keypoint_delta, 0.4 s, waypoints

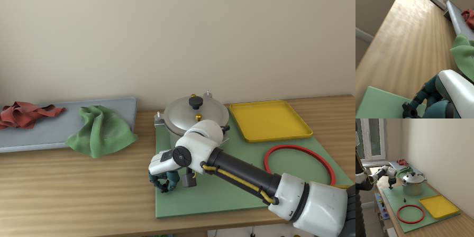R -61 528 351, 0 100 0, -98 0 20, 6, tips 15 32 124, 16 61 125, 7 44 65, -10 43 58, -21 42 52. Base. Camera 1321, -3 62 78, 100 5 0

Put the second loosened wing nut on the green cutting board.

R500502500513500498490500502t500492500i500509500m500499504r500498503l500499503 B500500500
